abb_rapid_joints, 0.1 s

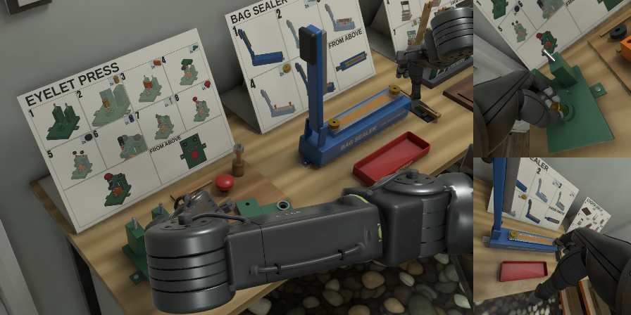R joints 118 6 -101 102 79 -81 98, 466 89 279, 0 0 -100, 100 0 0, 81, tips 13 -10 103, 18 89 104, 3 89 105, -11 90 102, -24 88 86. L joints 61 117 -101 124 30 -42 94, 268 555 53, 0 0 -100, -65 -76 0, 12, tips 12 -26 104, 19 -50 105, 4 -51 105, -9 -36 47, -18 -35 42. Torso joints 705. Base. Camera -425 475 939, 73 -5 -68, -5 -100 1
T_ROB_R: MoveAbsJ [117.9,6.0,-100.5,102.2,78.6,-80.8,98.1], vmax, fine, tool0;
T_ROB_R: g_MoveTo 80.6;
T_ROB_R: Set_thumb [12.5,-10.3,103.3];
T_ROB_R: Set_index [17.8,89.0,104.3];
T_ROB_R: Set_middle [3.3,89.5,105.3];
T_ROB_R: Set_ring [-10.6,89.9,102.2];
T_ROB_R: Set_little [-23.7,87.8,85.8];
T_ROB_L: MoveAbsJ [61.2,117.1,-101.5,123.9,29.6,-42.4,93.6], vmax, fine, tool0;
T_ROB_L: g_MoveTo 12.1;
T_ROB_L: Set_thumb [12.2,-26.0,104.3];
T_ROB_L: Set_index [19.5,-50.4,105.3];
T_ROB_L: Set_middle [4.3,-51.0,105.5];
T_ROB_L: Set_ring [-8.7,-36.1,46.6];
T_ROB_L: Set_little [-18.4,-35.4,42.4];
Set_torso [705.3];
Set_base [0.0,0.0,0.0];

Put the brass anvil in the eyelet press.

T_ROB_L: MoveAbsJ [61.4,116.7,-101.9,123.8,29.1,-42.6,94.1], vmax, fine, tool0;
T_ROB_L: g_MoveTo 0.2;
T_ROB_L: Set_thumb [13.9,-42.8,98.4];
T_ROB_L: Set_index [18.1,-40.6,101.5];
T_ROB_L: Set_middle [4.4,-42.5,102.0];
T_ROB_L: Set_ring [-8.8,-36.3,46.3];
T_ROB_L: Set_little [-18.1,-35.3,42.4];
Set_base [0.1,0.0,0.0];
